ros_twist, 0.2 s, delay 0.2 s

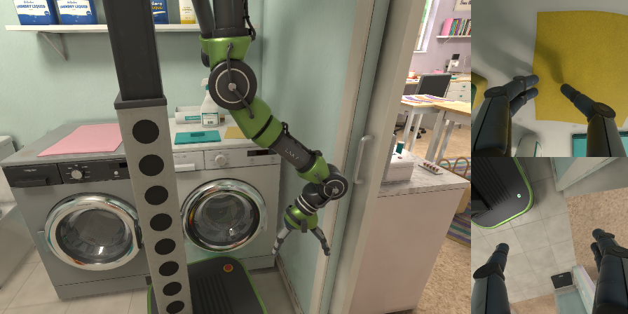R 254 -287 731, 7 -3 -100, 94 -34 8, 126, tips 0 -75 146, 12 74 147, -12 74 147. L 383 512 878, 1 2 -100, -39 -92 -3, 34, tips 0 26 145, 12 -25 147, -12 -25 147. Base. Camera -101 -761 1282, 29 87 -41, 95 -33 -2

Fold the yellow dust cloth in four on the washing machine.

right_twist: {linear: {x: 0.000, y: 0.000, z: 0.000}, angular: {x: 0.00, y: 0.00, z: 0.00}}
right_gripper: {position: 0.126}
right_thumb: {thumb_x: 0.000, thumb_y: 0.000, thumb_z: 0.000}
right_index: {index_x: 0.000, index_y: 0.000, index_z: 0.000}
right_middle: {middle_x: 0.000, middle_y: 0.000, middle_z: 0.000}
left_twist: {linear: {x: -0.001, y: -0.001, z: -0.005}, angular: {x: 0.00, y: 0.00, z: 0.00}}
left_gripper: {position: 0.033}
left_thumb: {thumb_x: 0.000, thumb_y: 0.000, thumb_z: 0.000}
left_index: {index_x: 0.000, index_y: 0.000, index_z: 0.000}
left_middle: {middle_x: 0.000, middle_y: 0.000, middle_z: 0.000}
cmd_vel: {linear: {x: 0.000, y: 0.000}, angular: {z: 0.00}}
